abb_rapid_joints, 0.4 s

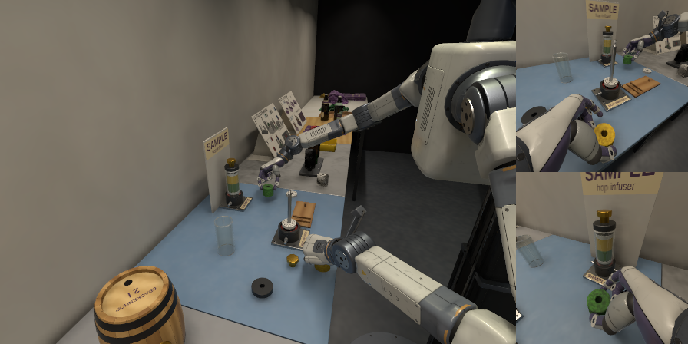R joints 42 47 -63 68 114 -33 -15, 604 -237 68, -12 59 -80, 98 21 0, 27, tips 15 18 124, 15 75 125, 6 45 62, -10 43 56, -22 41 51. L joints -14 44 -34 121 33 -32 41, 328 88 60, -12 -59 -80, -98 21 0, 39, tips 15 -10 125, 15 -84 125, 6 -44 74, -10 -40 67, -21 -39 60. Torso joints 874. Base. Camera 283 722 608, 32 -85 -42, -94 -34 -4
T_ROB_R: MoveAbsJ [42.0,46.7,-63.0,67.6,113.7,-33.4,-15.0], vmax, fine, tool0;
T_ROB_R: g_MoveTo 27.2;
T_ROB_R: Set_thumb [15.3,17.6,124.1];
T_ROB_R: Set_index [14.8,74.7,125.2];
T_ROB_R: Set_middle [6.5,45.0,62.3];
T_ROB_R: Set_ring [-10.0,43.4,55.7];
T_ROB_R: Set_little [-21.8,41.4,51.0];
T_ROB_L: MoveAbsJ [-14.1,44.2,-34.0,121.5,33.2,-32.2,41.4], vmax, fine, tool0;
T_ROB_L: g_MoveTo 39.4;
T_ROB_L: Set_thumb [15.0,-9.6,124.5];
T_ROB_L: Set_index [15.3,-84.1,125.4];
T_ROB_L: Set_middle [6.2,-43.8,74.5];
T_ROB_L: Set_ring [-10.0,-40.3,66.6];
T_ROB_L: Set_little [-21.3,-39.0,60.0];
Set_torso [873.9];
Set_base [0.0,0.0,0.0];

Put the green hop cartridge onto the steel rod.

T_ROB_R: MoveAbsJ [46.9,52.1,-67.5,78.5,109.6,-32.9,-4.8], vmax, fine, tool0;
T_ROB_R: g_MoveTo 11.7;
T_ROB_R: Set_thumb [16.0,29.1,122.2];
T_ROB_R: Set_index [16.1,63.0,123.1];
T_ROB_R: Set_middle [6.5,44.5,62.6];
T_ROB_R: Set_ring [-10.3,42.8,55.9];
T_ROB_R: Set_little [-21.4,41.4,51.0];
T_ROB_L: MoveAbsJ [-14.0,43.9,-34.8,119.5,33.4,-30.4,40.4], vmax, fine, tool0;
T_ROB_L: g_MoveTo 39.7;
T_ROB_L: Set_thumb [15.1,-9.7,124.5];
T_ROB_L: Set_index [15.3,-84.3,125.4];
T_ROB_L: Set_middle [5.5,-43.8,74.6];
T_ROB_L: Set_ring [-10.0,-40.3,66.9];
T_ROB_L: Set_little [-21.0,-39.7,59.6];
Set_torso [874.9];
Set_base [0.0,0.2,0.0];
